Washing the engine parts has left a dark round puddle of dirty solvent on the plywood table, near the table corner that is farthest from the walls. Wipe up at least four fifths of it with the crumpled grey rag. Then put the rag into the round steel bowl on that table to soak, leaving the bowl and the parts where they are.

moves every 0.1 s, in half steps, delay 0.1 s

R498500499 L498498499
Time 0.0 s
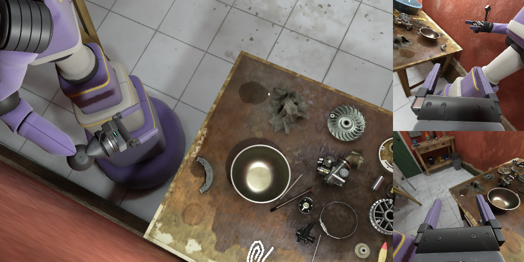C572 R445746340579520558559501419068e369709341 L433746438521516404408470475068e377709471

R511498501498502500500
R531494507498504500500
R554492511496506499500
R576490516492510500500
R589488519490512502500
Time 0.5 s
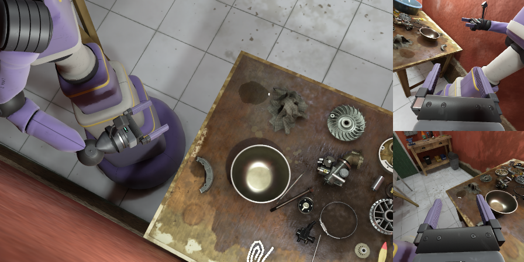C572 R455745342581522554556499417068e371711341 L433746438521516404408470475068e377709471

R594486520490512502500
R595486520492512500500
R595486520492514500500 L498500499
R594488520490514502500
R594486520490512502500e574518498
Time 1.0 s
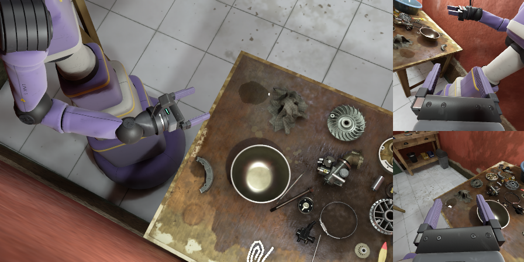C572 R481742348586527543546493412068e385717338 L433746438521516404408470475068e377709471

R594482522491512504500e582518517
R593482525489512507500e586516532
R591480525490510509500e592510545
R589478527490510511500e595502553
R586474532492508516500
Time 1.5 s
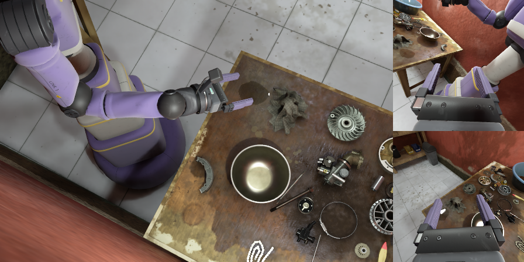C572 R508738355588535532538487409068e407721343 L433746438521516404408470475068e377709471

R583470535493506520500
R575466537494504526500
R565464540496502532500
R553462539496500534500
R544462537496500532500
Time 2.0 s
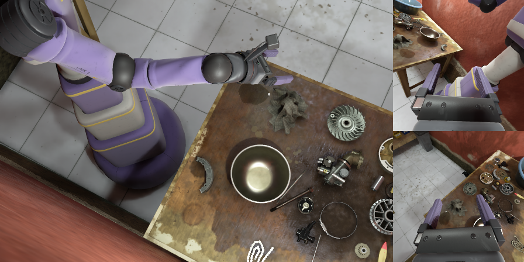C572 R529730365578557526538490408068e434714355 L433746438521516404408470475068e377709471

R534468529497500528500
R523476519498500519500
R511484510499500511500
R501492504
hold
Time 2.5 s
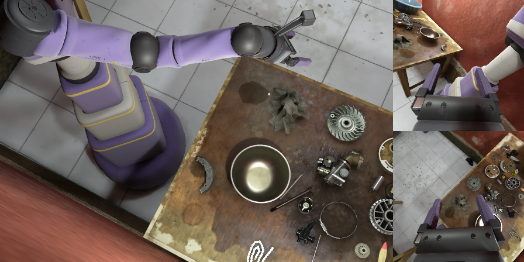C572 R537724371566571524539495408068e450700360 L433746438521516404408470475068e377709471

hold
hold
hold
hold
R495498497
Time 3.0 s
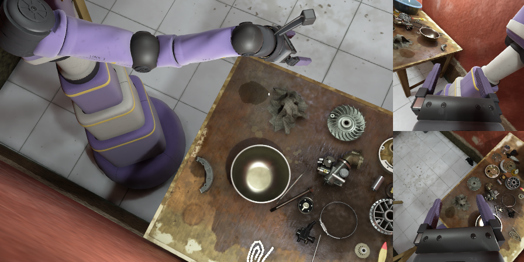C572 R537724371566571525539495408068e450699360 L433746438521516404408470475068e377709471

hold
hold
hold
R496500499 L498500499
R496506499e504502501 L498506499e506510501
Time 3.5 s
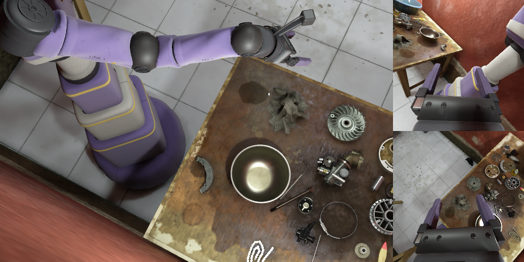C572 R537724371566571525539495408068e450700360 L433746438521516404408470475068e377709471

R498514499e505512505 L498514499e504518501
R498522499e506520509 L498522499e504526501
R496530499e506526509 L498530499e504532501
R496536499e504532509 L498536499e506538499
R496542499e504534507 L498542499e510542498
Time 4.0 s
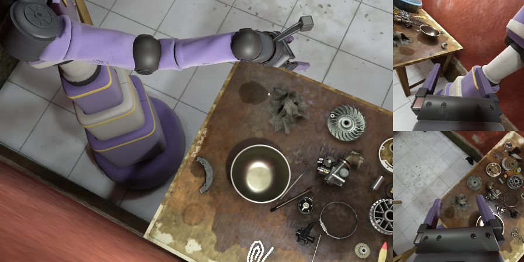C572 R537730371566571525539495408068e450705361 L433753438521516404408470475068e377714471

R498546499e506534507 L498548499e511544495
R498546499e506536507 L498546499e510544498
R498540499e505536505 L497540497e506542501
R496536499e505536505 L498536499e504540501
R496536499e505536505 L498536499e506540501
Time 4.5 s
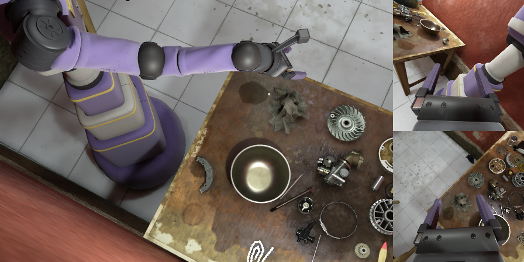C572 R537743371566571525539495408068e450716363 L433765438521515404408470475068e378725471

R495536497e507534504 L498536499e504540501
R497538497e507534504 L498538499e506540501
R498538499500500502500e507534504 L498538499e506540501
R496540501e505536505 L500540498e506542501
R496538499e505540503 L500538498e504542501
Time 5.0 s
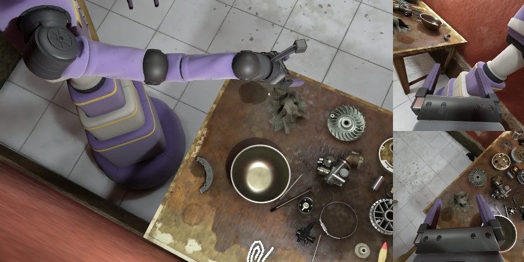C572 R537753371566571525539496408068e450727364 L433775438521516404408470475068e378736471

R498540499e505540503 L498540499e504542501
R498538499e505540505 L498540499e504542501
R498540499e503540505 L498540499e504542501
R498540499e503540505 L498538499e504542501
R498542499e503540505 L498540499e506542501
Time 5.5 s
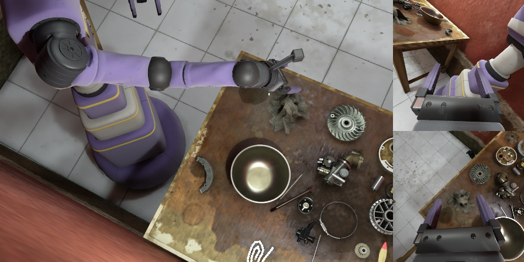C572 R537764371565571525539496408068e450739366 L433786438521516404408470475068e377748471

R496540499e503540505 L498540499e504542501
R496538499e503540505 L498540499e506542501
R498538499e505540503 L498538499e504540501
R500538498e505540503 L500538498e504542501
R498538499e505540505 L500540498e504542501
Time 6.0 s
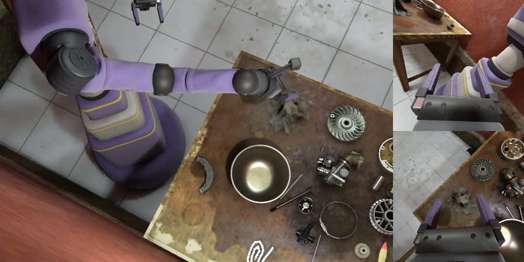C572 R537777371565572525539496408068e451752367 L433799438521516404408470475068e377759472

R498538499e504540507 L498538499e504542501
R498538499e506540507 L498536499e502540501
R498540499e505542505 L498540499e504542501
R498542499e503542505 L498542499e506544501
R498540499e504542507 L500540498e504542501
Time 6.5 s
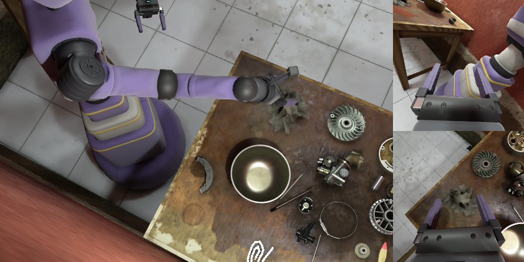C572 R537788371565571525539496408068e451764369 L433810438521516404408470475068e377770472

R498538499e504542507 L500538498e505542503
R498538499e504542507 L498540499e504542501
R498536499e506540509 L498536499e502540501
R498530499e507538511 L498530499e499538506
R498520499e506530509 L498522499e499530506
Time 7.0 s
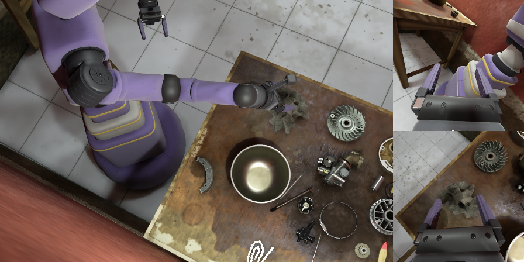C572 R537799371565571525539496408068e452776371 L433821438521516404408470475068e377781473

R498512499e506516507 L500514498e502520501
Re503502505
hold
hold
hold
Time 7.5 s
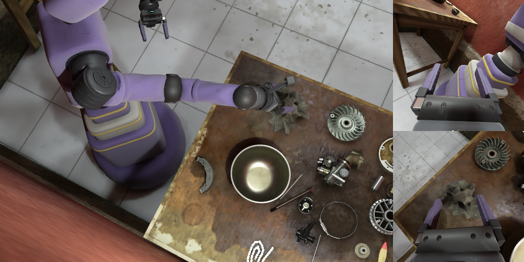C572 R537801371565571525539496408068e453780373 L433824438521516404408470475068e376786474

R502514500501500498500
R508530500
R515544501
R519552503
R520552505
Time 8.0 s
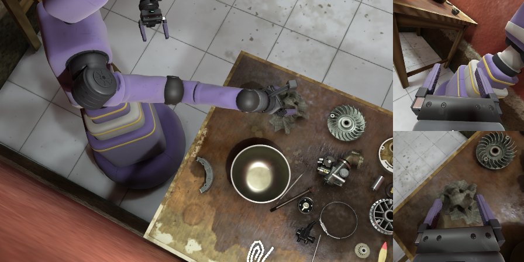C572 R540809372566571525539496408068e453780372 L433824438521516404408470475068e376786474

R517544504
R511534503
R507524502
R502512500
hold
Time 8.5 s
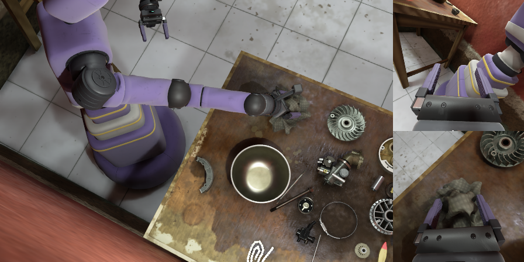C572 R544819373566571525539496408068e457777367 L433824438521516404408470475068e376786474

hold
R496498501500500500490
R496498501500500500490
R496498499500500500490
R495498497500500500490
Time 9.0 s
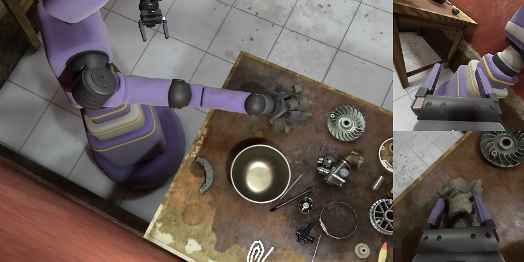C572 R544819373566571525539496408053e458777367 L433824438521516404408470475068e376786474

R496498499500500500490
R496498499500500500490
R496498499500500500490
R496498499500500500490
R496498499500500500490
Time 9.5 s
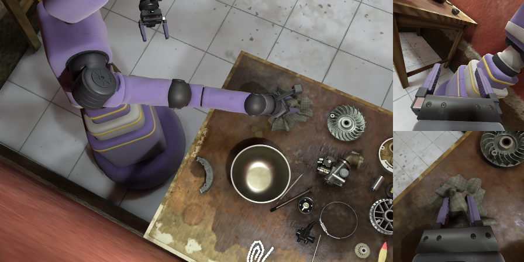C572 R544819373566571525539496408028e457777367 L433824438521516404408470475068e376786474

R496498499500500500490
R496496499502500500490
R496496499502500500491
R496498499500500500494
hold
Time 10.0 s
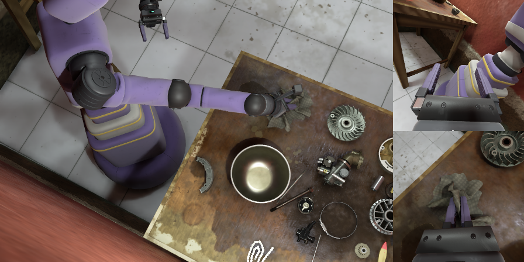C572 R544819373566571525539496408004e457777367 L433824438521516404408470475068e376786474

R498498499500500500495
hold
R494494499
R485478506498494500500
R474460513497488503500
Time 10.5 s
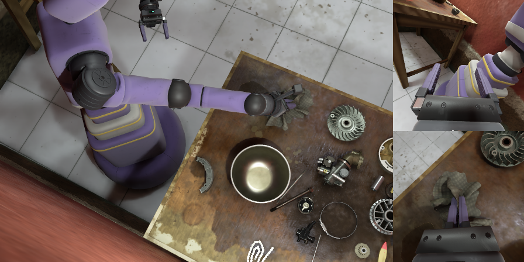C572 R544819373566571526540496408002e457777367 L433824438521516404408470475068e376786474

R459444525495482505500
R447440534496476507500
R450452531495480505500
R462470522497486505500
R478486512499492504500
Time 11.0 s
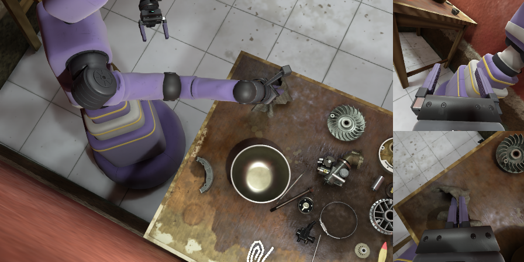C572 R533805381558575532554494416002e451781375 L433824438521516404408470475068e376786474

hold
hold
L498498499
hold
R497500497
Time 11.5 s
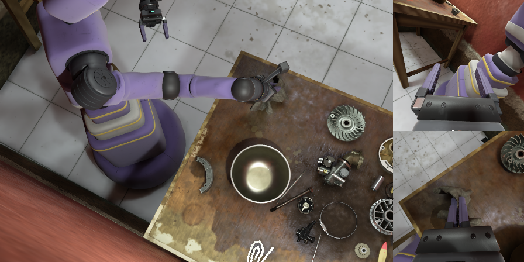C572 R531805382556576533556495418002e451781376 L433824438521516404408470475068e376786474

R494516491500496500500
R490538484498494500500
R484558475499492502500
R476570471499490502500
R459558475499492502500
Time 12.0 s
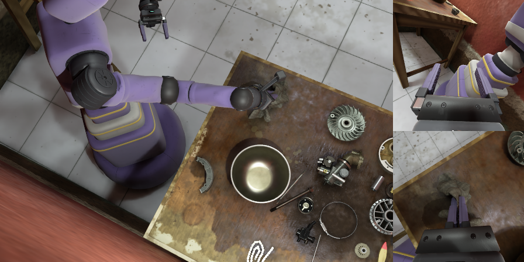C572 R529814378554577535560495420002e449784373 L433824438521516404408470475068e376786474

R439536486
R433518510
R438510534500500500500e444526522
R460504555e458518512
R482502568e479508507
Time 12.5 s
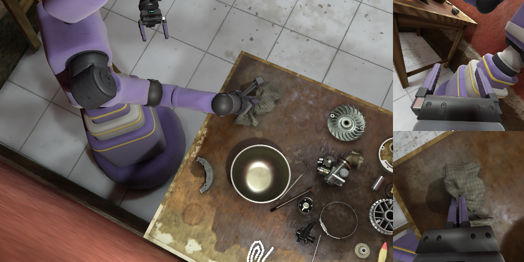C572 R514822380553577536562494422002e436792375 L433824438521516404408470475068e376786474

R510502567e509492510
R537500557
R556498536
R564498509
R555498474
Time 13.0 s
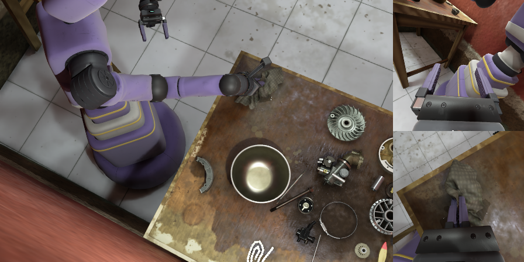C572 R522822394552577536562494422002e440789377 L433824438521515404408470475068e377786474

R536498446
R499498438
R464498445
R439498470
R430500499
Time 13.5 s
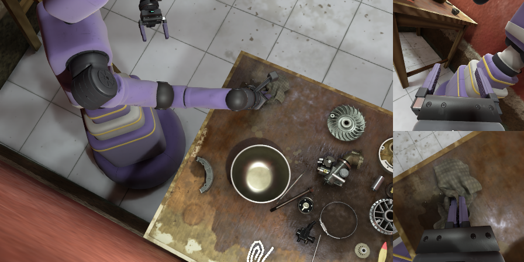C572 R524822382553577536562494422002e444789371 L433824438521516404408470475068e376786474

R434500526
R444500547e451516520
R464500562e469510508
R486500569e493502504
R516500564e523488509
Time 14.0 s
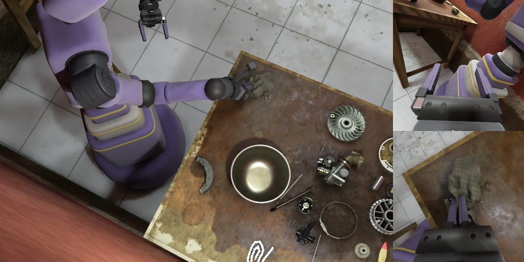C572 R510822393553577536562494422002e430795375 L433824438521516404408470475068e376786474

R541500550
R555498515
R556498478
R537498448
R510498432
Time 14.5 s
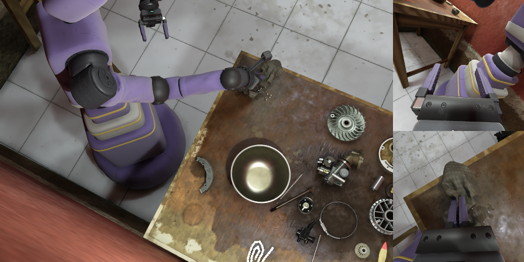C572 R522822398552577536562495422002e441789375 L433824438521516404408470475068e377786474

R481498431
R458498438
R440500457
R431500478
R432500507e443520504
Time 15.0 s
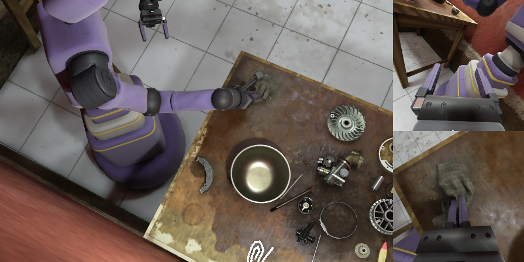C572 R513822383553577536562494422002e434795369 L433824438521516404408470475068e376786474

R440500533
R468500553
R501500562
R534500547
R557500521
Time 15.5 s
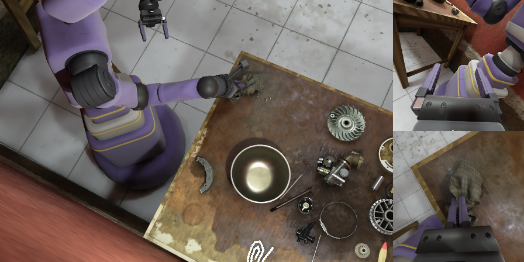C572 R505822393553577536562494422002e425797374 L433824438521516404408470475068e377786474

R566498490
R562498466
R546498445
R526498430
R501500428
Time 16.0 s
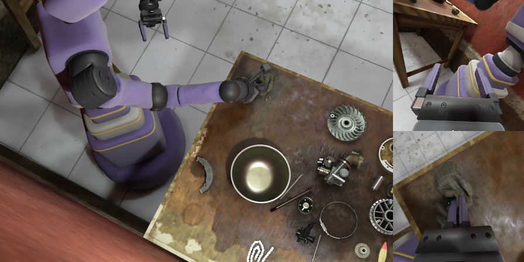C572 R520822389552577537562495422002e440791371 L433824438521516404408470475068e377786474

R475500432
R452500456
R438500484e451526492
R444500522
R461500553
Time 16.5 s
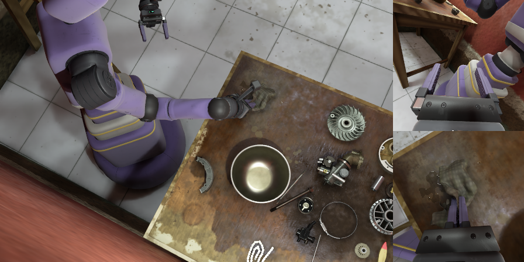C572 R513822376553577536562494422002e433796365 L433824438521516404408470475068e376786474

R492500568
R521500567
R544500553
R560498535
R566498508
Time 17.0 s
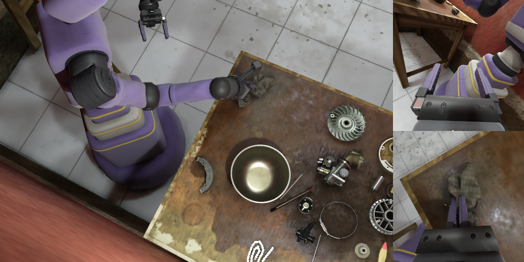C572 R515822392552577536562494422002e433794373 L433824438521516404408470475068e377786474

R566498484
R552498458
R528498439
R491498438
R457500451
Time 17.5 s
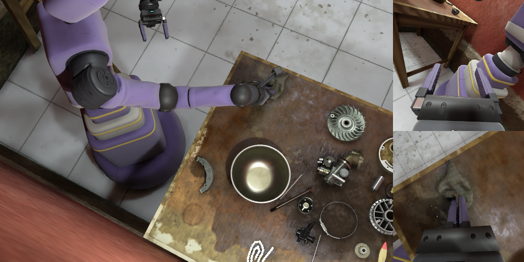C572 R528822384552577536562494422002e447787369 L433824438521516404408470475068e376786474

R437500480
R431500511e442530506
R439500538
R454500557
R477500567
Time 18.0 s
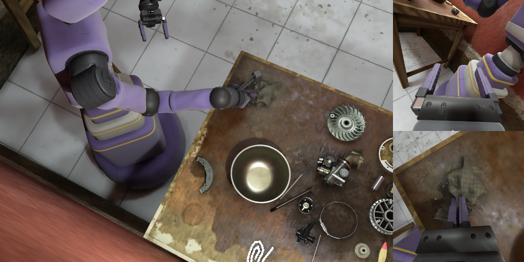C572 R514822384553577536562494422002e433795369 L433824438521516404408470475068e376786474

R501500570
R528500555
R549500531
R550498494
R538498462
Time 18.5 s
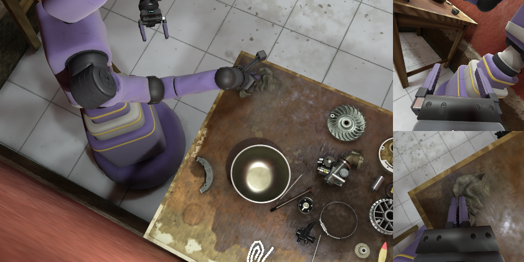C572 R517822399552577536562494422002e437791377 L433824438521516404408470475068e377786474

R513498445
R490498441
R470498452
R455500470
R452500491
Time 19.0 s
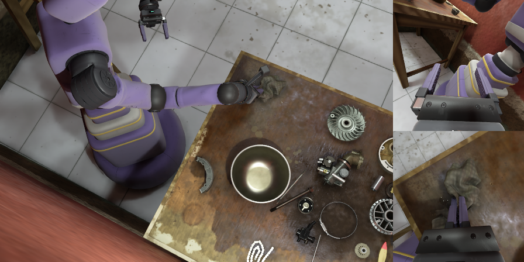C572 R518822387553577536562494422002e438792371 L433824438521516404408470475068e376786474

R457500511e466514504
R476500527
R496500534
R516500523
R527500508
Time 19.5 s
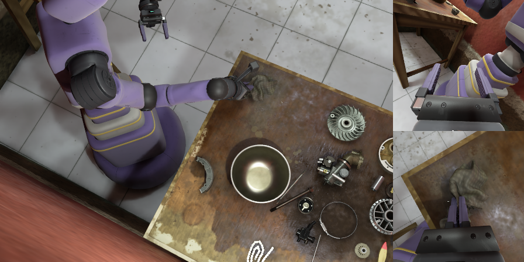C572 R512822392552577536562494422002e431795373 L433824438521516404408470475068e376786474

R520500497
hold
hold
hold
R501476496500502500500
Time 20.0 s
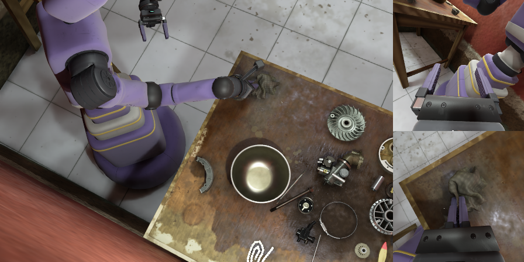C572 R516822392552577536562494422002e435793373 L433824438521516404408470475068e376786474

R501450489500506500500
R502426481500508500500
R507412469500512500500
R514416447502516500500
R519428425502518500500e543482473
